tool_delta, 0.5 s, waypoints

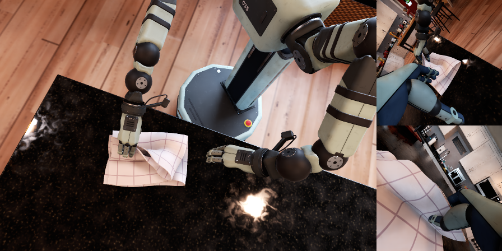R -59 802 184, -13 92 -37, -10 -38 -92, 5, tips 13 33 104, 17 52 107, 3 50 105, -10 48 102. L 206 724 148, -1 100 0, 95 1 -32, 81, tips 13 10 103, 17 -89 104, 3 -89 105, -10 -90 102. Camera 1765, 13 94 31, 99 -13 0

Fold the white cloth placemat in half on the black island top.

R501500500500500500514t499509497i500517502m500532505r499531504 L500500500500500500499t500500500i500500500m499501501r500499500
